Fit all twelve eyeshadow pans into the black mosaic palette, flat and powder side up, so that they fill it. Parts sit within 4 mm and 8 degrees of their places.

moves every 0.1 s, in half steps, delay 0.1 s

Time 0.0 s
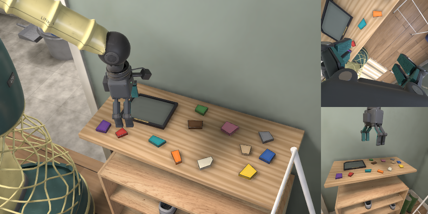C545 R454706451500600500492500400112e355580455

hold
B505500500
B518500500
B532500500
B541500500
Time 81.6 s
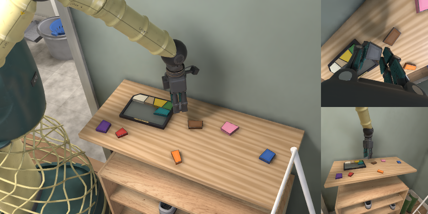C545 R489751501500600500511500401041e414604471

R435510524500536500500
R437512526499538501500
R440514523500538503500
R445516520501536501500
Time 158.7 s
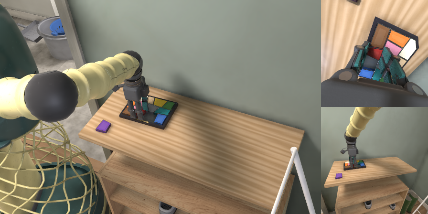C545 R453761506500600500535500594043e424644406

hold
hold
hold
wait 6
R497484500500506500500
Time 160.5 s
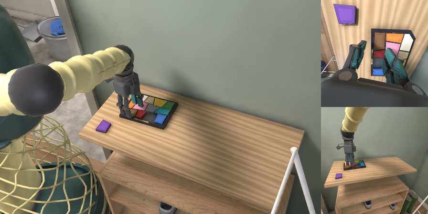C545 R446753504500600500566500575053e418636403

R473492492500536500504
R473494492500536500500
R473496492499534501500e486486497
R472498493499534501500
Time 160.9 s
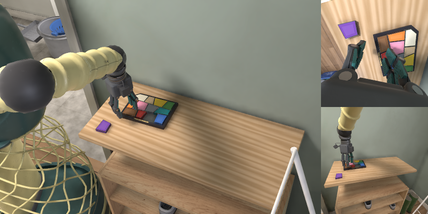C545 R440752502501600500584499554057e414631402

R473500492500536500500
R473500492500536500500
R475502493500536500500e492488497
R475502493500536500500
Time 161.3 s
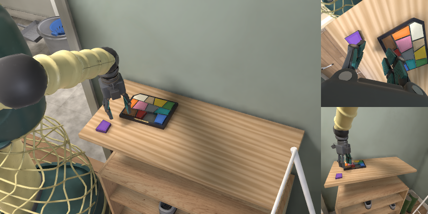C545 R434752500501600500595499530057e411628402

R475506493501534501500
R475506493501534501500
R473508492499536501500
R475510493499536501500e497490506
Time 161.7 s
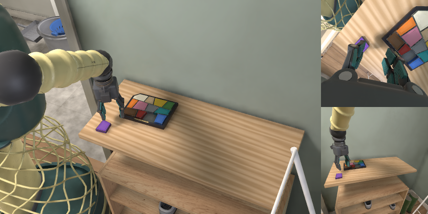C545 R429753498500600501600500503057e409625402

R475514493500536500500
R476516492500536500500
R476514492500534500500e500494506
R478514493500530500500
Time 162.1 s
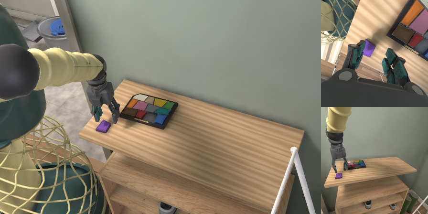C545 R423756497500600500597500476057e409623404

R482514495500526500500
R485512498500520500500
R489508497500514500500
R493504498500508500500
